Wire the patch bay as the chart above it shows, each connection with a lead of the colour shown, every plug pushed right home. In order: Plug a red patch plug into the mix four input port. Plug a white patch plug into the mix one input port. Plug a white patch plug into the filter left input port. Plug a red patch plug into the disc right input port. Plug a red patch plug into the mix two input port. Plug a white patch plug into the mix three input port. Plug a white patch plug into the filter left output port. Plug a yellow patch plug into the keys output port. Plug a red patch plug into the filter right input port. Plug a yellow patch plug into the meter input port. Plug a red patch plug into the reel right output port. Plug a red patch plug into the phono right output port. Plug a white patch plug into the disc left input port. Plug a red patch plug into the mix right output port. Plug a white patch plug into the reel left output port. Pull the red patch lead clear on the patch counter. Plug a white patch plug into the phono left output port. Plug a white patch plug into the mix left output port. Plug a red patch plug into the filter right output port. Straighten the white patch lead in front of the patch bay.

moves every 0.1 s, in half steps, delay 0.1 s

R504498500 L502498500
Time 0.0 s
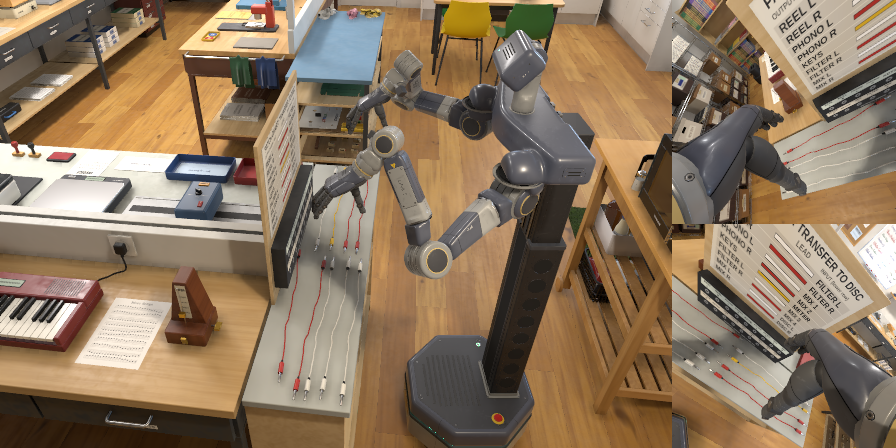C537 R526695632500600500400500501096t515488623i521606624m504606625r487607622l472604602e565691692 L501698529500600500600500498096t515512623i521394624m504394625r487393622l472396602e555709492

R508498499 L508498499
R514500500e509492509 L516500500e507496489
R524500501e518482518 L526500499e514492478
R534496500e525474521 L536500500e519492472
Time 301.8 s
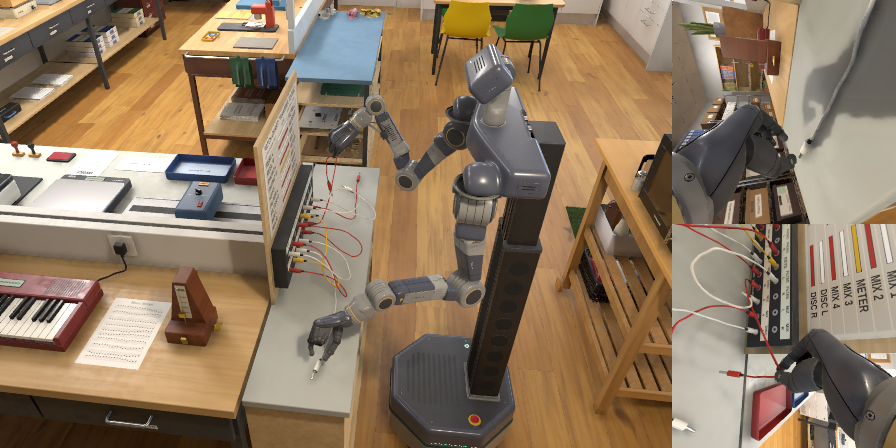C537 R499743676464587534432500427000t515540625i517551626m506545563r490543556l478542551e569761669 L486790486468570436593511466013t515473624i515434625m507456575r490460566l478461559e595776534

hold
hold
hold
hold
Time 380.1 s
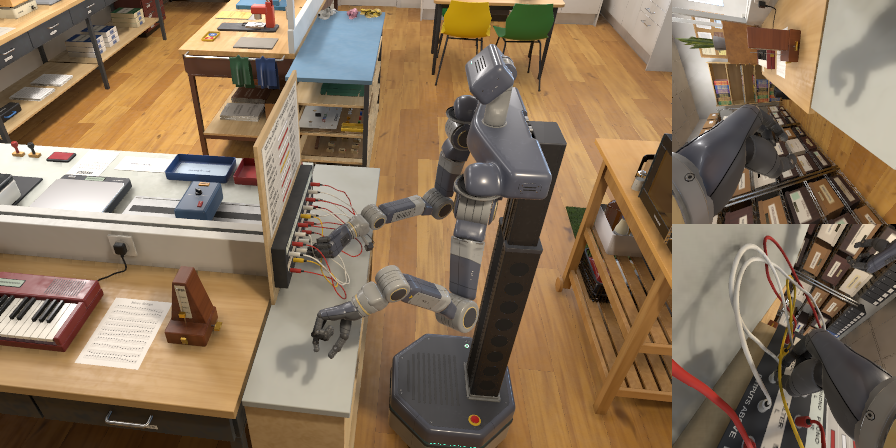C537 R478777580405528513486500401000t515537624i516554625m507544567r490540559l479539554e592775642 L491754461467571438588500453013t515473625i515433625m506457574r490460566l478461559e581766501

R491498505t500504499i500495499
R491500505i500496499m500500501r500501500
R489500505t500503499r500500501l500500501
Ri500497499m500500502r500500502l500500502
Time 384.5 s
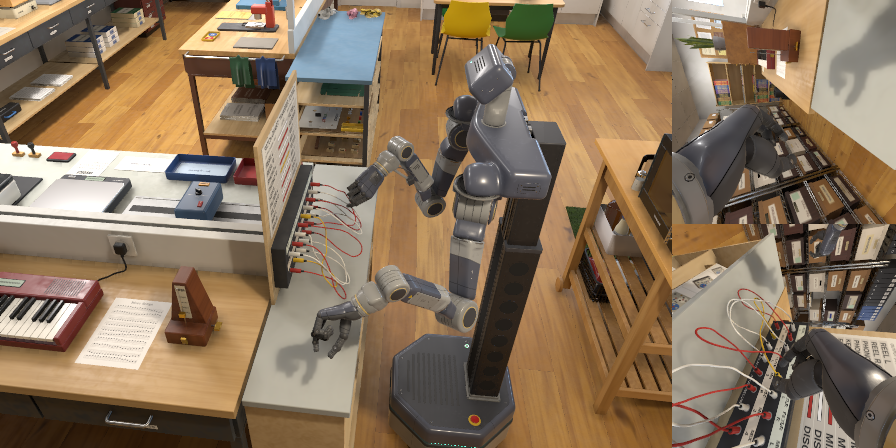C537 R512748611432571519472499404009t515530625i515563626m506544574r491540566l478539559e585773644 L490754461467571438588500453013t515473625i515433625m506457574r490460566l478461559e581766501

R518498613502520500500i500502500
R516500611500520500500
R516500609500522500500
R517502605500524500500
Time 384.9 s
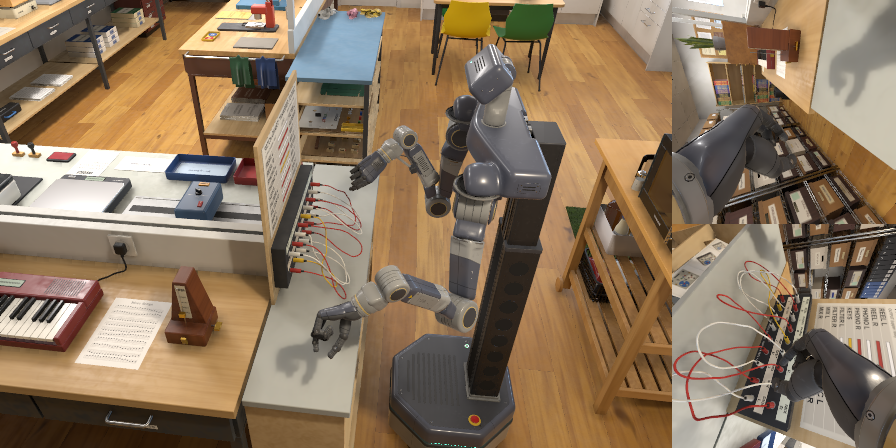C537 R515747635436571529458500409012t515528625i515566626m506544575r491540566l478539559e593775645 L490754461467571438588500453013t515473625i515433625m506457574r490460566l478461559e581766501

R515506603500524500500
R513506605502524498500
R513506607502526498500
R516508609500528500500
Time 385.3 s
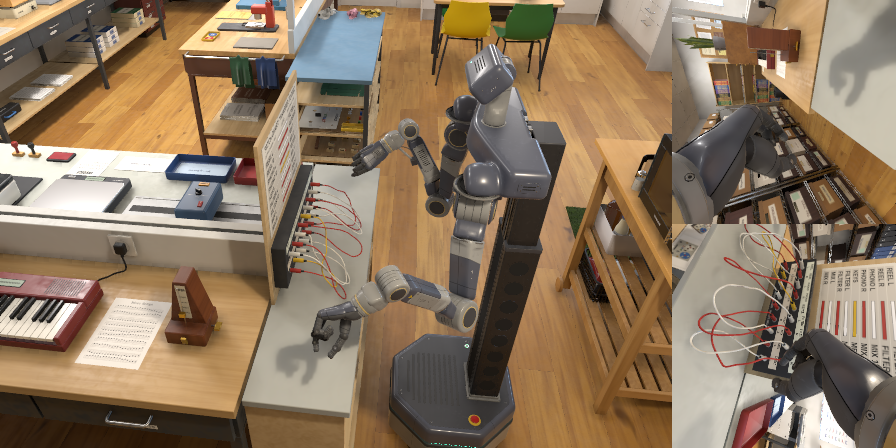C537 R519748659442571540443500418012t515528625i515566626m506544575r491540566l478539559e595775646 L490754461467571438588500453013t515473625i515433625m506457574r490460566l478461559e581766501

R516508609500528500500
R516506609502526500500
R516506609502526500500
R515508607500528500500
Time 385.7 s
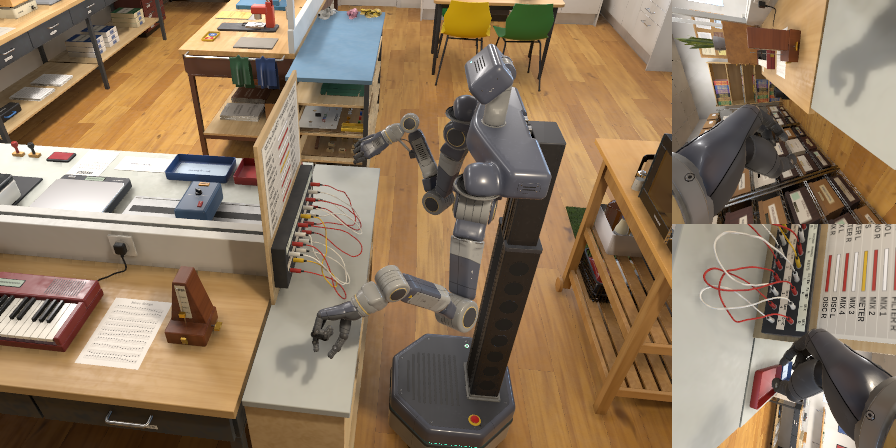C537 R522750683452571551428500431012t515528625i515566626m506544575r491540566l478539559e594775648 L490754461467571438588500453013t515473625i515433625m506457574r490460566l478461559e581766501

R515508607500530500500
R517506607502530500500
R515504607502528500500
R513506605500528500500
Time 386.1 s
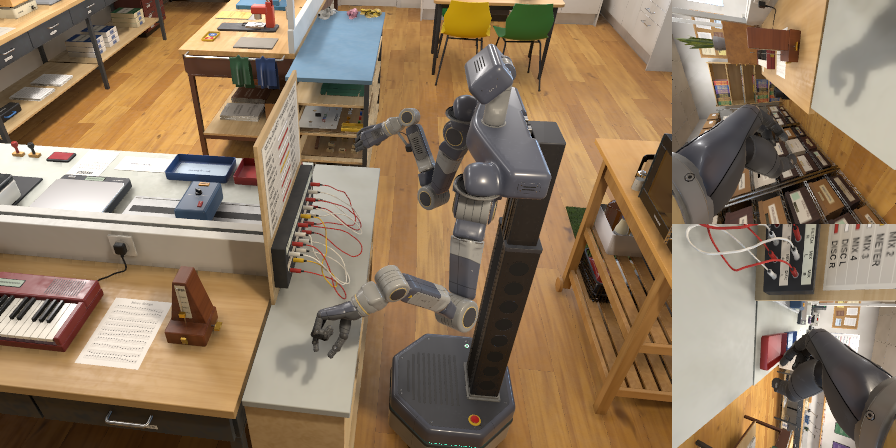C537 R526752707464571560414500449012t515528625i515566626m506544575r491540566l478539559e590774653 L490754461467571438588500453013t515473625i515433625m506457574r490460566l478461559e581766501

R513508605500530500500
R513508603502530502500
R509506592502526502500
R505506576500522500500
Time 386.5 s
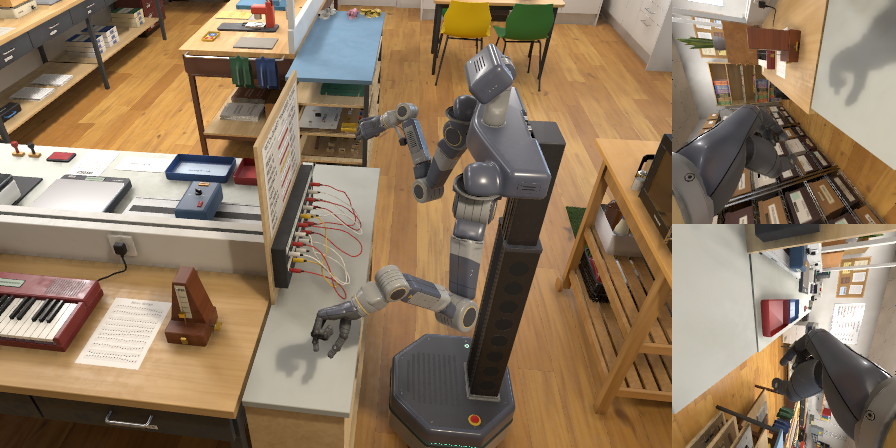C537 R529754730478571567405500468012t515528625i515566626m506544575r491540566l478539559e586771660 L490754461467571438588500453013t515473625i515433625m506457574r490460566l478461559e581766501

R505504556500516500500
R504502536502510500500
R504500518502506500500
hold
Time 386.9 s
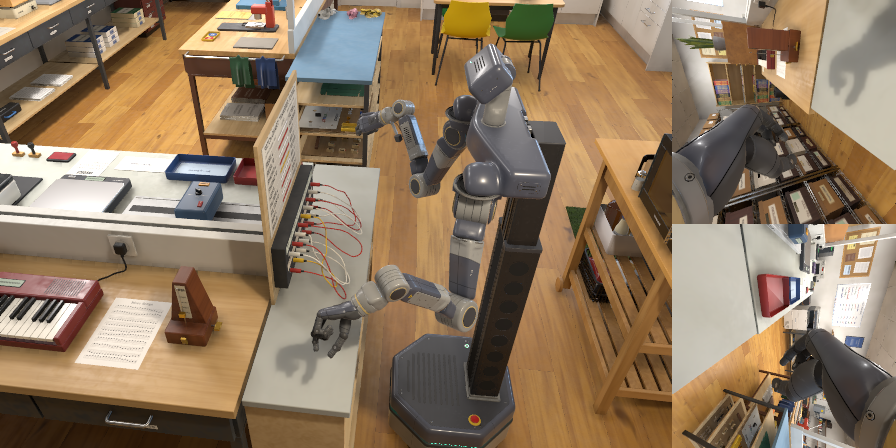C537 R530755741485571569402500478012t515528625i515566626m506544575r491540566l478539559e583769664 L490754461467571438588500453013t515473625i515433625m506457574r490460566l478461559e581766501

hold
hold
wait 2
R500500498
hold
